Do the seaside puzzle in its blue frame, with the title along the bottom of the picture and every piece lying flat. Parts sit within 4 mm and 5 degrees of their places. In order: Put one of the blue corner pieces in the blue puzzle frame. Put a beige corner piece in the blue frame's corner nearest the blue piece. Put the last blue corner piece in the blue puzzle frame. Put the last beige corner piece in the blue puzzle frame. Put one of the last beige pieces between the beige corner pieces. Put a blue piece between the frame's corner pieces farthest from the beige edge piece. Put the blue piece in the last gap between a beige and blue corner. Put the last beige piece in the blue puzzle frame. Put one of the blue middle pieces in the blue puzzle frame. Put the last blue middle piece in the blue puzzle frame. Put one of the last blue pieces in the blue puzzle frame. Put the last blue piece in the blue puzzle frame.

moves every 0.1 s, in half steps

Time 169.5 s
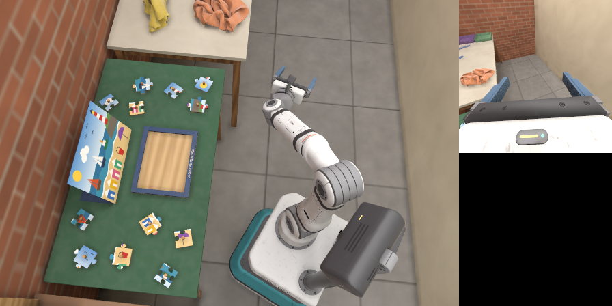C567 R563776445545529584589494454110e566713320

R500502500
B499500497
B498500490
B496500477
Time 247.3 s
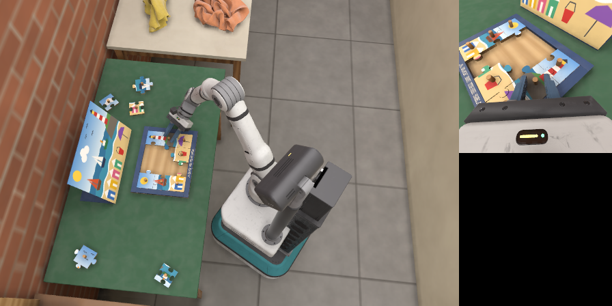C567 R431883429446560441426501568034e499773421

hold
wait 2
R500480500
R498456503500502500500
R485440519502512501500
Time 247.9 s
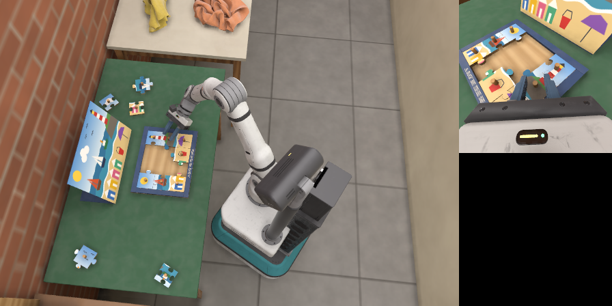C567 R431877430445561442428501569034e501770419

R470440535500524500500
R461456548500532500500
R457476555500534500500
R453492557499536502500
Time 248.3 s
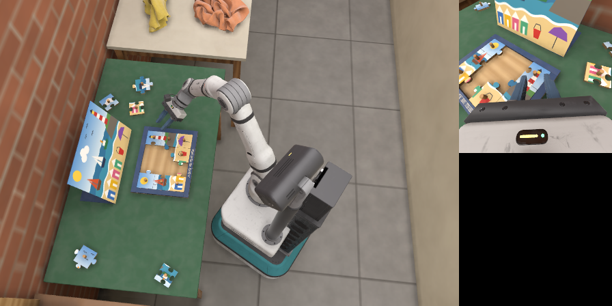C567 R422868440434561456445501584034e504767416

R453498557500538503500
R454500558502538501500
R454500558502538501500
R454502558500538503500
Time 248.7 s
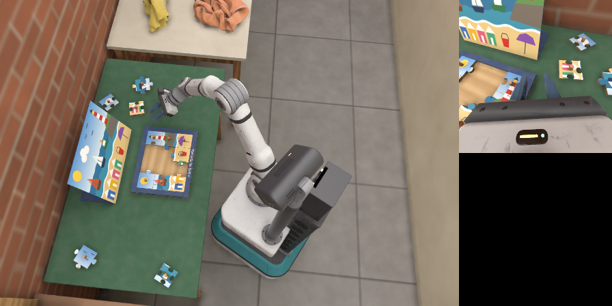C567 R412868452424560476470500595034e502768416

R455502557500538503500
R455506557500538500500
R455510557500538500500
R454522558502538501500
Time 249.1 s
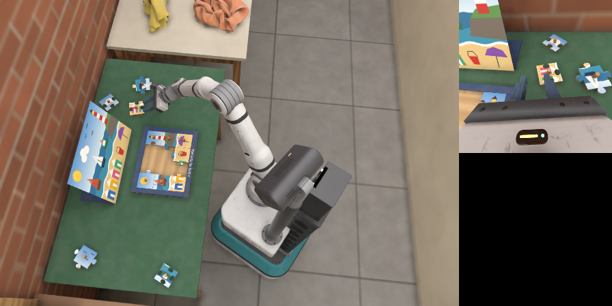C567 R402869465420560497497501600034e498771417

R457532555502536501500
R472540537502526501500
R487540518
R497526505500504500500
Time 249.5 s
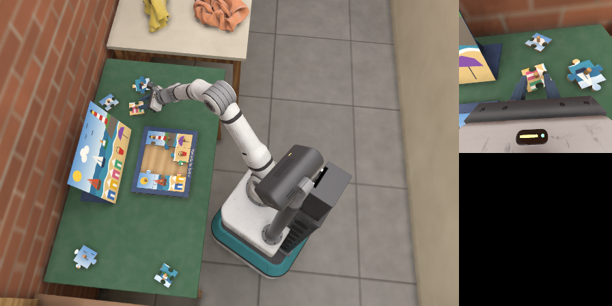C567 R397877471420559510512500599034e492776419

R499512502
hold
hold
R479518502
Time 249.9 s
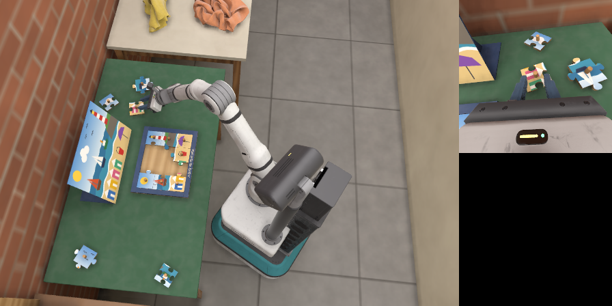C567 R396877471420559510513500599034e491776420

R461532504
R459536506
R472528505502500501466
R484518501
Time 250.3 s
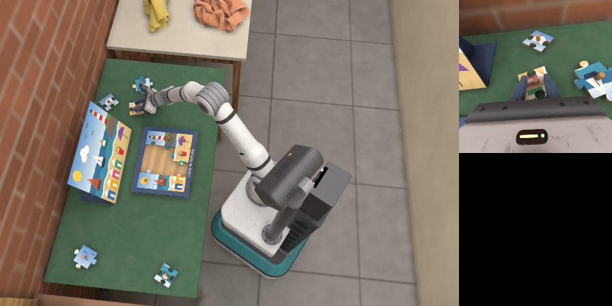C567 R389884472420559510512500599034e485783422

R493514500
hold
hold
hold
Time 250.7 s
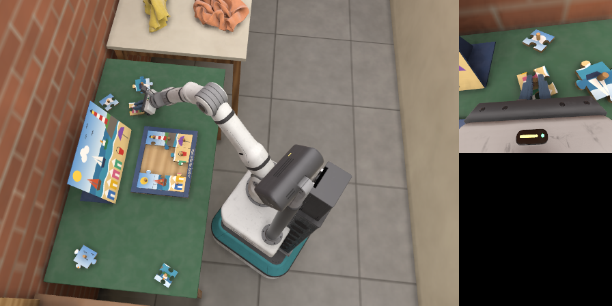C567 R388885472420559510512500599010e484784423

hold
R500502500
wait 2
R500480500
R503456495
R517438475500490500500
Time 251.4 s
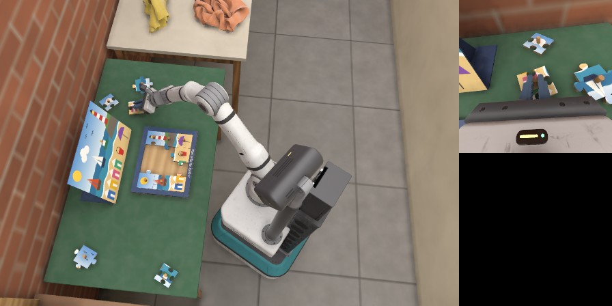C567 R389880472420559510513500599010e486781421

R532436454500478500500
R545450436500470500500
R551470423498464499500
R553486420498462499500
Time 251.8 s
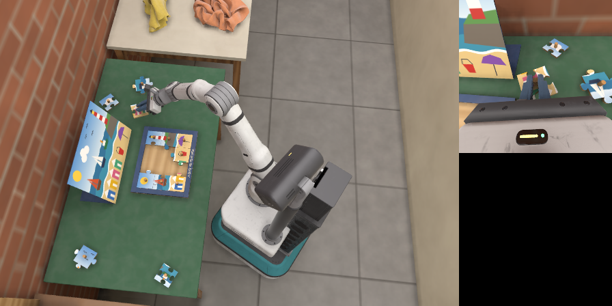C567 R397870459419559495493499600010e494772416

R555494421500462500500
R553498420500462500500
R553498420500462500500
R553500420500462500500
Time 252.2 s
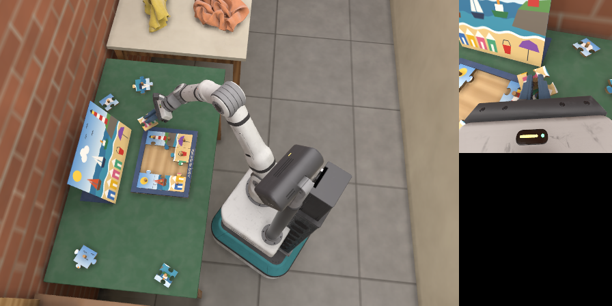C567 R409868443424559474467499594010e500767412

R556502420498462499500
R556504420498462499500
R555504421500462500500
R553502420500462500500
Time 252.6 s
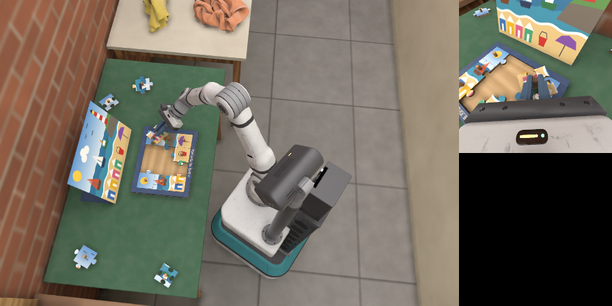C567 R421868426433559454443499582010e503764409

R556502420500462500500
R556504420498462499500
R555506421498462499500
R553510420500462500500
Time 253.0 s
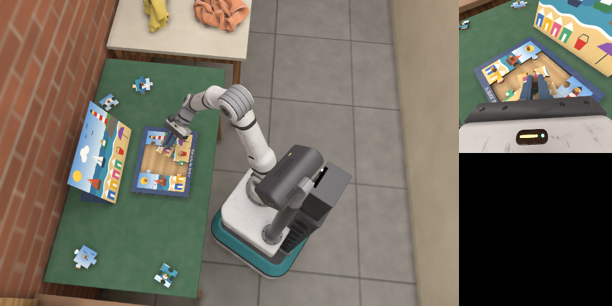C567 R432869410448559438423499564010e505762406

R556514420500462500500
R554524423500462500500
R548536431498466499500
R530542457498478499500
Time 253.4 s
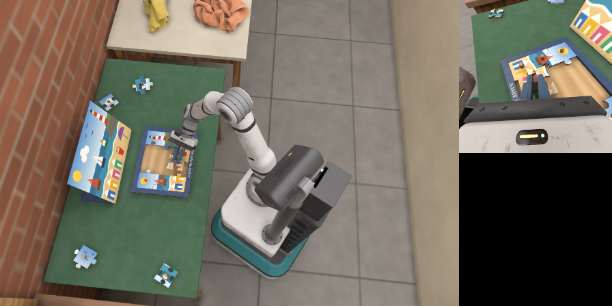C567 R444873394466559427409499542010e504761403

R513540485
R504526498
R500510500
hold
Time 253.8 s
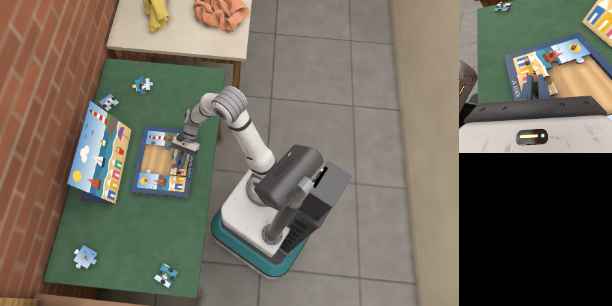C567 R446879392469559425408500538010e500764405

hold
hold
R500506500
R502510501499502502500
R502514501
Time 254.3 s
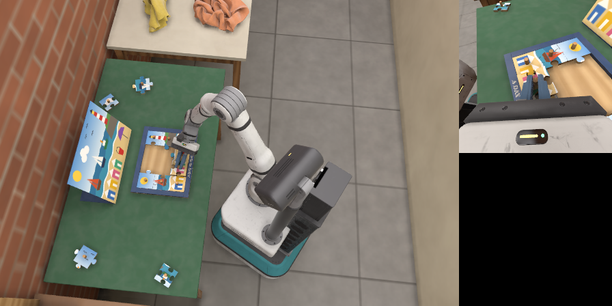C567 R445879392468559425408499539010e500764406

R500514500
R500514500
R500512500
R500512500
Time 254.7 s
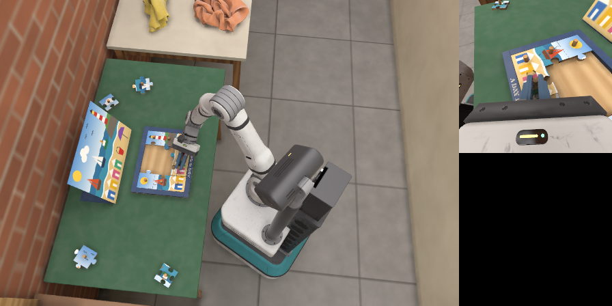C567 R445882392468558425408499539010e498766408

R501512498
hold
R500502500
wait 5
R500502500500500500524
hold
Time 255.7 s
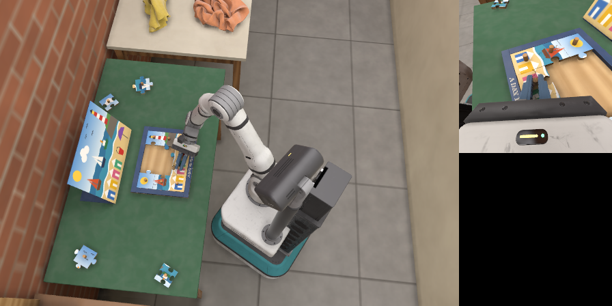C567 R445883392468558425408499539010e498766408

hold
hold
hold
hold
